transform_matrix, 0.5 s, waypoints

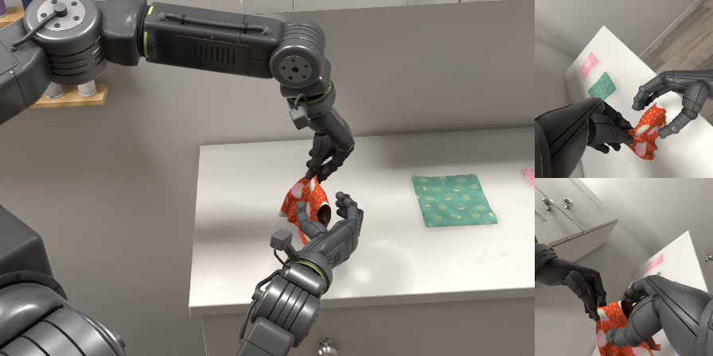R 566 -69 965, 56 83 0, 83 -56 0, 44, tips 12 11 105, 17 67 105, 3 68 105, -10 68 102, -24 70 92. L 591 -34 989, -23 32 -92, -74 56 38, 0, tips 12 -36 105, 21 -44 106, 3 -45 107, -10 -38 103, -23 -39 92. Camera -63 -586 1606, 57 57 -59, 68 -73 -4
right matrix: -0.002 0.827 0.562 0.566 -0.003 -0.562 0.827 -0.069 1.000 0.000 0.004 0.965; gripper: 0.044; thumb: 0.012 0.011 0.105; index: 0.017 0.067 0.105; middle: 0.003 0.068 0.105; ring: -0.010 0.068 0.102; little: -0.024 0.070 0.092
left matrix: -0.635 -0.738 -0.230 0.591 -0.765 0.557 0.324 -0.034 -0.111 0.382 -0.917 0.989; gripper: 0.000; thumb: 0.012 -0.036 0.105; index: 0.021 -0.044 0.106; middle: 0.003 -0.045 0.107; ring: -0.010 -0.038 0.103; little: -0.023 -0.039 0.092

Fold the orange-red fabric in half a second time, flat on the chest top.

right matrix: -0.003 0.827 0.562 0.539 -0.002 -0.562 0.827 -0.122 1.000 0.001 0.004 0.959; thumb: 0.013 0.011 0.104; index: 0.018 0.067 0.106; ring: -0.011 0.069 0.102; little: -0.023 0.070 0.092
left matrix: -0.670 -0.742 0.026 0.594 -0.701 0.643 0.309 -0.038 -0.246 0.189 -0.951 1.011; thumb: 0.015 -0.057 0.097; index: 0.017 -0.033 0.102; middle: 0.004 -0.037 0.103; ring: -0.010 -0.039 0.102
